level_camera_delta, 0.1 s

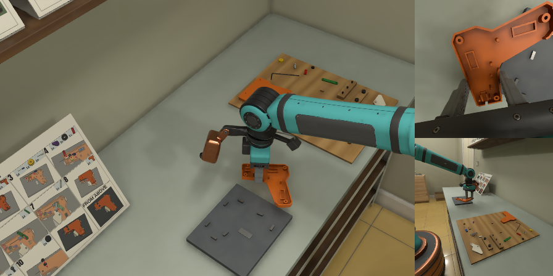R 102 982 808, 1 100 1, -10 1 -99, 51. Camera 1060, -3 73 69, 100 4 0

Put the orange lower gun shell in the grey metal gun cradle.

R458500451499456500494
